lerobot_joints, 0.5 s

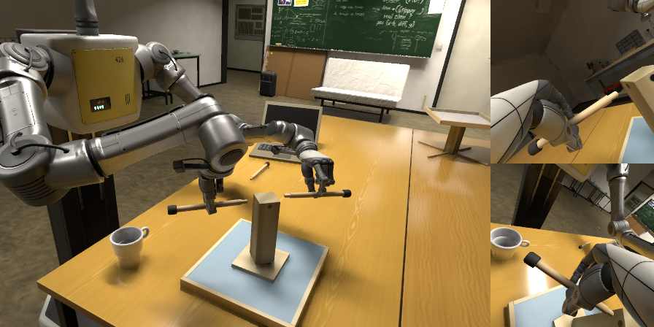R joints 58 39 -40 90 105 -100 -75, 604 -131 206, 2 2 -100, -70 71 0, 1, tips 18 38 122, 19 63 123, 7 48 68, -11 47 60. L joints 41 25 -24 84 63 -37 -18, 810 79 207, 39 -48 -79, -58 53 -61, 1, tips 18 -39 122, 19 -64 123, 7 -49 68, -11 -47 60. Torso joints 708. Base. Camera 997 -680 612, -44 81 -39, 87 50 5
{"right_j1.pos": 58.0, "right_j2.pos": 38.7, "right_j3.pos": -40.5, "right_j4.pos": 90.4, "right_j5.pos": 104.6, "right_j6.pos": -99.8, "right_j7.pos": -75.3, "right_grip.pos": 1, "right_thumb_x.pos": 17.7, "right_thumb_y.pos": 38.5, "right_thumb_z.pos": 121.7, "right_index_x.pos": 18.7, "right_index_y.pos": 63.1, "right_index_z.pos": 123.3, "right_middle_x.pos": 6.9, "right_middle_y.pos": 48.2, "right_middle_z.pos": 68.1, "right_ring_x.pos": -10.9, "right_ring_y.pos": 47.1, "right_ring_z.pos": 60.0, "left_j1.pos": 40.7, "left_j2.pos": 25.0, "left_j3.pos": -23.8, "left_j4.pos": 84.4, "left_j5.pos": 62.9, "left_j6.pos": -37.4, "left_j7.pos": -17.8, "left_grip.pos": 1, "left_thumb_x.pos": 17.8, "left_thumb_y.pos": -39.1, "left_thumb_z.pos": 121.7, "left_index_x.pos": 18.9, "left_index_y.pos": -63.6, "left_index_z.pos": 123.3, "left_middle_x.pos": 6.9, "left_middle_y.pos": -48.7, "left_middle_z.pos": 67.7, "left_ring_x.pos": -10.6, "left_ring_y.pos": -46.9, "left_ring_z.pos": 60.3, "t1.pos": 708.2, "forward.pos": 0.0, "left.pos": 0.0, "turn_left.pos": 0.0}

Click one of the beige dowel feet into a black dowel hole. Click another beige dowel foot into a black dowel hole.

{"right_j1.pos": 59.5, "right_j2.pos": 38.0, "right_j3.pos": -41.0, "right_j4.pos": 87.2, "right_j5.pos": 104.8, "right_j6.pos": -100.5, "right_j7.pos": -76.2, "right_grip.pos": 0, "right_thumb_x.pos": 16.7, "right_thumb_y.pos": 47.5, "right_thumb_z.pos": 118.7, "right_index_x.pos": 21.2, "right_index_y.pos": 53.0, "right_index_z.pos": 119.3, "right_middle_x.pos": 6.9, "right_middle_y.pos": 48.3, "right_middle_z.pos": 68.0, "right_ring_x.pos": -10.9, "right_ring_y.pos": 47.1, "right_ring_z.pos": 60.0, "left_j1.pos": 40.3, "left_j2.pos": 22.9, "left_j3.pos": -24.3, "left_j4.pos": 84.7, "left_j5.pos": 59.0, "left_j6.pos": -34.9, "left_j7.pos": -18.0, "left_grip.pos": 0, "left_thumb_x.pos": 17.8, "left_thumb_y.pos": -49.0, "left_thumb_z.pos": 118.9, "left_index_x.pos": 20.4, "left_index_y.pos": -53.7, "left_index_z.pos": 119.2, "left_middle_x.pos": 6.9, "left_middle_y.pos": -48.2, "left_middle_z.pos": 67.5, "left_ring_x.pos": -10.6, "left_ring_y.pos": -47.0, "left_ring_z.pos": 60.3, "t1.pos": 707.9, "forward.pos": 0.0, "left.pos": 0.0, "turn_left.pos": 0.0}
